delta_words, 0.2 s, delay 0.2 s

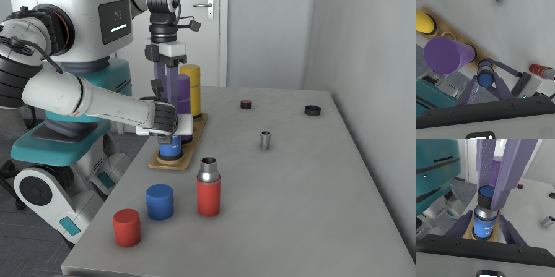R -105 408 909, -2 50 87, 100 0 3, 78. L -107 329 906, 0 100 0, 59 -1 -80, 45. Base. Camera 501, 0 43 90, 100 0 0

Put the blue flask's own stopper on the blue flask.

R right 0 close 40 L down 1 close 10 B500500500
